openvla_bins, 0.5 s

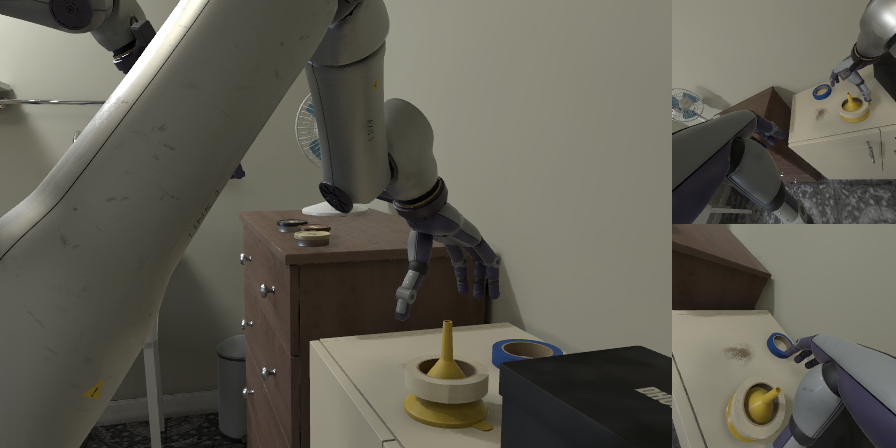R 138 105 796, 0 99 17, 73 -12 68, 106, tips 16 -24 128, 30 126 130, 5 128 131, -19 128 127. L -192 -74 814, 0 99 13, -73 9 -68, 106, tips 17 12 136, 28 -115 137, 5 -116 138, -18 -116 134. Camera 360, 0 -99 -13

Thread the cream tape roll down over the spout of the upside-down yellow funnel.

112 93 101 128 128 128 255 128 128 128 128 128 128 128 128 128 128 128 128 128 128 128 128 128 128 255 128 128 128 128 128 128 128 128 128 128 128 128
